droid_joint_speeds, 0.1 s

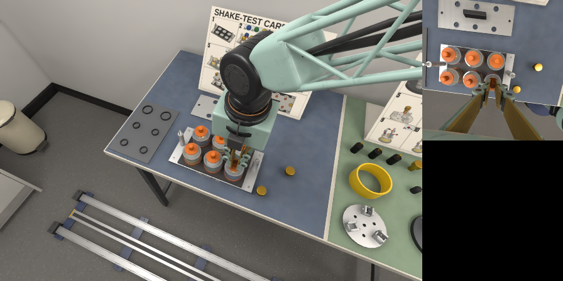R joints 23 36 97 0 47 66, 758 -313 100, 0 0 -100, -100 0 0, 15. Torso joints 59. Base. Camera 713 -27 680, 20 -47 -86, -92 -39 0

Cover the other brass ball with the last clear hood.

[0.00, 0.01, 0.00, 0.00, -0.01, 0.00, 0.83, 0.000, 0.000, 0.000, 0.00]
